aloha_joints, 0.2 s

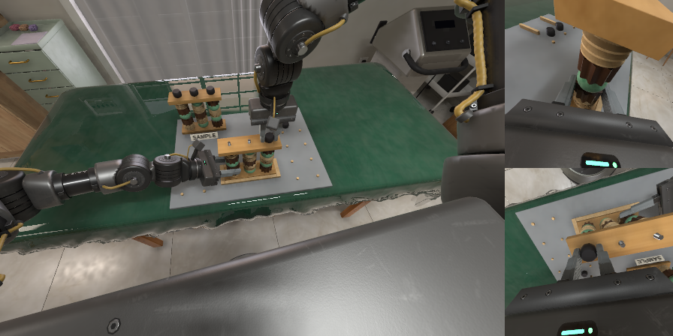R joints 125 17 -126 118 -54 18 -168, 461 -151 193, 0 0 -100, 9 100 0, 28. L joints 66 32 -101 108 -7 -6 -117, 471 -39 68, 15 -90 -41, -99 -17 0, 45. Torso joints 680. Camera 118 -17 597, 52 -13 -84, -24 -97 0
[1.154, 0.555, -1.767, 1.888, -0.129, -0.101, -2.035, 0.41, 2.177, 0.301, -2.198, 2.063, -0.934, 0.317, -2.938, 0.25, 0.680]

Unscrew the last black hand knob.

[1.154, 0.551, -1.770, 1.881, -0.134, -0.103, -2.033, 0.32, 2.177, 0.301, -2.196, 2.068, -0.934, 0.315, -2.934, 0.39, 0.679]
